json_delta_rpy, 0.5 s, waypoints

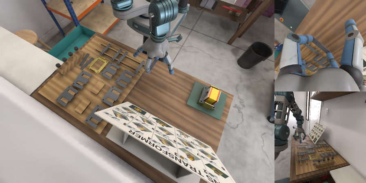R 374 201 93, 0 0 -100, 100 0 0, 72, tips 0 -44 157, 101 0 154, 0 47 158, -101 0 154. Base. Camera 758 335 617, -37 -21 -91, -51 86 1

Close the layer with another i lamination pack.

{"arm": {"position": {"x": -4.8, "y": 138.3, "z": 23.7}, "rotation": {"roll": 0.1, "pitch": 0.1, "yaw": -0.4}, "grip": 0.36, "thumb": {"thumb_x": 0.0, "thumb_y": 15.7, "thumb_z": -4.5}, "index": {"index_x": -4.0, "index_y": 0.0, "index_z": 2.0}, "middle": {"middle_x": 0.0, "middle_y": -24.1, "middle_z": -7.0}, "ring": {"ring_x": 4.0, "ring_y": 0.0, "ring_z": 2.0}}, "base": {"forward": 0.2, "left": 0.0, "turn_left": 0.0}}
